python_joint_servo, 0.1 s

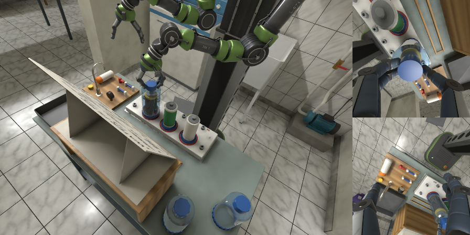R joints 36 -19 134 -11 -77 -165, 319 -419 305, 0 0 -100, -61 79 0, 126, tips 0 -75 145, 12 74 146, -12 74 146. L joints -47 10 92 -9 -64 -165, 444 -143 234, -2 -1 -100, 84 -54 -1, 39, tips 0 28 144, 12 -29 145, -12 -28 146. Torso joints 841. Base. Camera 907 275 750, -57 -32 -76, -60 79 12
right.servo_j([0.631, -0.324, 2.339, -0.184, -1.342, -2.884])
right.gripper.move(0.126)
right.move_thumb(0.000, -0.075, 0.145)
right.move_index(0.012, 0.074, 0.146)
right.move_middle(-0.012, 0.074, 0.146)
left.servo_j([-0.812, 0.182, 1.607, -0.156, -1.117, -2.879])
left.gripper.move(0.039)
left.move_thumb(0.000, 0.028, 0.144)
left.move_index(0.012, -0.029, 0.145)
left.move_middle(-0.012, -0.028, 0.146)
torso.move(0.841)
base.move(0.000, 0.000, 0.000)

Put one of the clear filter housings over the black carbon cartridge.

right.servo_j([0.633, -0.322, 2.338, -0.183, -1.343, -2.885])
left.servo_j([-0.816, 0.182, 1.604, -0.157, -1.114, -2.880])
left.gripper.move(0.025)
left.move_thumb(0.000, 0.023, 0.143)
left.move_index(0.012, -0.024, 0.144)
left.move_middle(-0.012, -0.023, 0.145)
